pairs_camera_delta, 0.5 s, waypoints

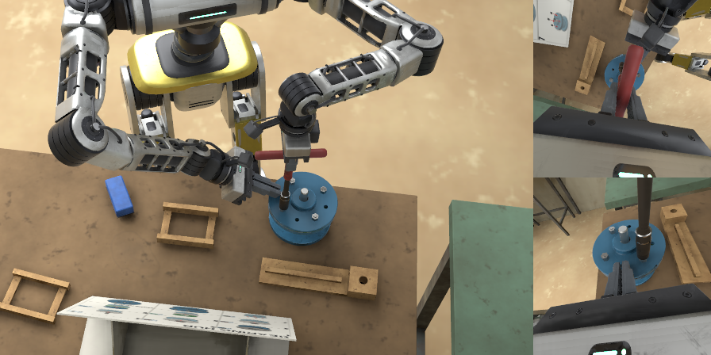R 16 27 1843, 80 33 50, -1 84 -54, 3. L 47 -35 1674, -6 54 84, -8 -84 53, 17. Base. Camera 2466, 6 -53 -84

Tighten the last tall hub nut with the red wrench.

R: position x=-1 y=+3 z=+5 rotation rx=+0.2 ry=-0.7 rz=+0.5 grip=+3 | L: position x=-1 y=+1 z=+0 grip=-17 | base forward=+0 left=+0 turn_left=+0.0
